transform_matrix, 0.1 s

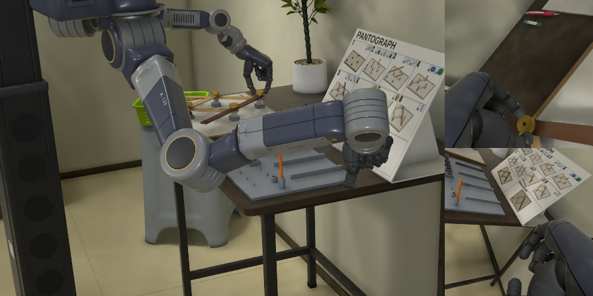R 359 -522 134, 6 30 -95, 70 67 26, 16, tips 18 25 107, 17 68 108, 6 43 74, -10 40 66, -22 39 60. L 641 334 70, 2 0 -100, -89 46 -1, 11, tips 14 -28 124, 16 -62 126, 7 -45 69, -10 -42 62, -22 -41 55. Base. Camera -366 -1539 629, 40 86 -33, 90 -44 -6
right matrix: -0.712 0.700 0.061 0.359 0.681 0.667 0.301 -0.522 0.170 0.256 -0.952 0.134; gripper: 0.016; thumb: 0.018 0.025 0.107; index: 0.017 0.068 0.108; middle: 0.006 0.043 0.074; ring: -0.010 0.040 0.066; little: -0.022 0.039 0.060
left matrix: -0.455 -0.890 0.016 0.641 -0.890 0.455 0.003 0.334 -0.010 -0.013 -1.000 0.070; gripper: 0.011; thumb: 0.014 -0.028 0.124; index: 0.016 -0.062 0.126; middle: 0.007 -0.045 0.069; ring: -0.010 -0.042 0.062; little: -0.022 -0.041 0.055
base: 0.000 0.000 0.000

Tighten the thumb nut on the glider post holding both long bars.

right matrix: -0.712 0.699 0.061 0.360 0.681 0.667 0.301 -0.522 0.170 0.256 -0.952 0.134; ring: -0.010 0.040 0.065; little: -0.021 0.039 0.060
left matrix: -0.455 -0.890 0.016 0.641 -0.890 0.455 0.003 0.334 -0.010 -0.013 -1.000 0.069; gripper: 0.000; thumb: 0.011 -0.039 0.122; index: 0.020 -0.051 0.123; ring: -0.010 -0.042 0.061
